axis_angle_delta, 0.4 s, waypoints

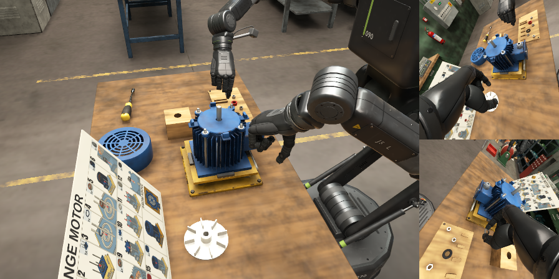R 486 -120 155, 0 0 -100, 18 98 0, 3, tips 15 33 124, 16 59 125, 7 44 67, -10 42 59, -22 40 54. L 494 282 242, 0 0 -100, -57 82 0, 22, tips 15 -21 124, 15 -72 125, 6 -44 74, -10 -40 66, -21 -39 59. Base. Camera 720 755 702, -15 -76 -64, -98 20 -1

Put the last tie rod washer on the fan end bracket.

right position: 1.2 7.5 5.5; rotation: -0.30 -0.76 -0.58 0.1; gripper: 0.0; thumb: 0.1 0.5 -0.1; index: 0.1 -0.4 -0.2; middle: 0.0 0.0 0.0; ring: 0.0 0.0 0.1; little: 0.0 0.0 0.0
left position: 0.0 0.1 0.0; rotation: -0.82 -0.57 -0.01 0.1; gripper: 2.2; thumb: 0.0 0.0 0.0; index: 0.0 -0.1 0.0; middle: 0.0 0.0 0.0; ring: 0.0 0.0 0.0; little: 0.0 0.0 0.0
base: 0.0 0.0 0.0
